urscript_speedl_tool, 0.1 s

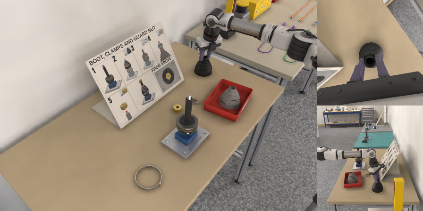R 212 747 1110, -8 98 18, 93 0 38, 28. Base. Camera 1674, -1 69 72, 100 2 0

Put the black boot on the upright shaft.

speedl(in_tool([0.013, 0.000, -0.060, 0.00, 0.00, 0.00]), a=5)
rq_move(209)
set_base([0.000, 0.000, 0.00])
